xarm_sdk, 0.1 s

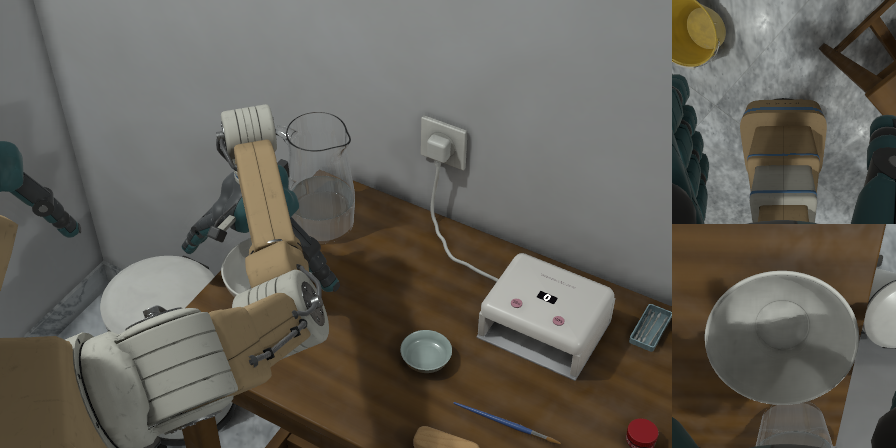R 610 -393 86, -1 0 -100, 71 71 -1, 156, tips 0 -123 161, 43 121 166, 14 121 166, -14 121 166, -43 121 166. L 620 -9 229, -1 0 -100, 0 -100 0, 156, tips 0 97 180, 43 -93 183, 14 -93 183, -14 -93 183, -43 -93 183. Camera -649 -286 1388, 70 -13 -70, -22 -98 -4
right.set_servo_cartesian([610.4, -392.5, 86.2, -179.7, -0.1, 134.9])
right.set_gripper_position(850)
right.move_thumb(0.0, -123.0, 161.0)
right.move_index(42.7, 121.0, 165.9)
right.move_middle(14.2, 121.0, 165.9)
right.move_ring(-14.2, 121.0, 165.9)
right.move_little(-42.7, 121.0, 165.9)
left.set_servo_cartesian([620.2, -9.4, 228.8, -180.0, 0.8, 0.1])
left.set_gripper_position(850)
left.move_thumb(0.0, 96.6, 180.2)
left.move_index(42.7, -93.4, 183.4)
left.move_middle(14.2, -93.4, 183.4)
left.move_ring(-14.2, -93.4, 183.4)
left.move_little(-42.7, -93.4, 183.4)

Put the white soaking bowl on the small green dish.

right.set_servo_cartesian([610.2, -392.0, 79.9, -179.7, 0.0, 134.9])
right.move_thumb(0.0, -123.3, 160.0)
right.move_index(42.7, 122.0, 165.3)
right.move_middle(14.2, 122.0, 165.3)
right.move_ring(-14.2, 122.0, 165.3)
right.move_little(-42.7, 122.0, 165.3)
left.set_servo_cartesian([620.1, -9.4, 228.6, -180.0, 0.8, 0.1])
